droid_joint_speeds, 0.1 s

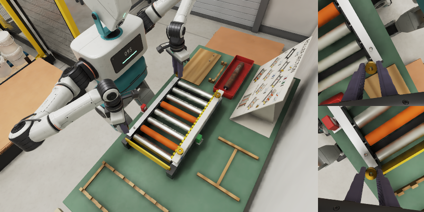R joints 114 67 -93 133 -70 98 -163, 309 -257 122, 0 -2 -100, 77 -64 1, 26. L joints 134 39 -115 127 -60 75 146, 325 141 122, 0 1 -100, -94 35 0, 27. Torso joints 305. Base. Camera 750 -465 885, -41 41 -81, 80 60 -10

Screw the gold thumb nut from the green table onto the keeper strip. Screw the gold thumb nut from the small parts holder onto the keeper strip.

[-0.17, -0.38, 0.02, -0.01, -0.12, -0.16, -0.19, 1.00, 0.00, -0.33, -0.02, 0.06, 0.01, -0.27, 0.85, 1.00, -0.001, 0.000, 0.000, 0.00]
